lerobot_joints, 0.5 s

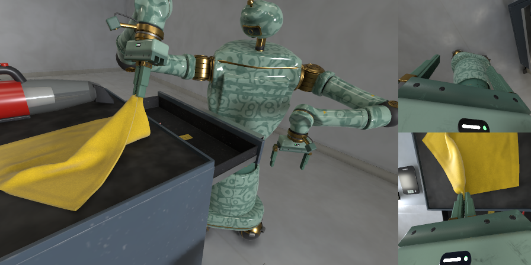R joints 115 56 -65 95 135 -141 -53, 574 -366 1085, 35 -11 -93, -59 -79 -13, 4. L joints 92 44 -99 136 103 -102 125, 360 149 774, 0 0 -100, 0 -100 0, 110. Torso joints 200. Camera 1074 -196 1241, -89 -2 -45, -6 100 8
{"right_j1.pos": 114.7, "right_j2.pos": 56.1, "right_j3.pos": -65.3, "right_j4.pos": 94.9, "right_j5.pos": 134.6, "right_j6.pos": -141.3, "right_j7.pos": -52.9, "right_grip.pos": 4, "left_j1.pos": 92.3, "left_j2.pos": 43.7, "left_j3.pos": -98.7, "left_j4.pos": 135.7, "left_j5.pos": 102.9, "left_j6.pos": -102.0, "left_j7.pos": 125.3, "left_grip.pos": 100, "t1.pos": 200.1}

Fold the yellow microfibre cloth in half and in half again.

{"right_j1.pos": 103.8, "right_j2.pos": 76.3, "right_j3.pos": -56.3, "right_j4.pos": 105.9, "right_j5.pos": 131.2, "right_j6.pos": -129.8, "right_j7.pos": -67.8, "right_grip.pos": 2, "left_j1.pos": 92.3, "left_j2.pos": 43.7, "left_j3.pos": -98.7, "left_j4.pos": 135.7, "left_j5.pos": 102.9, "left_j6.pos": -102.0, "left_j7.pos": 125.4, "left_grip.pos": 100, "t1.pos": 200.1}
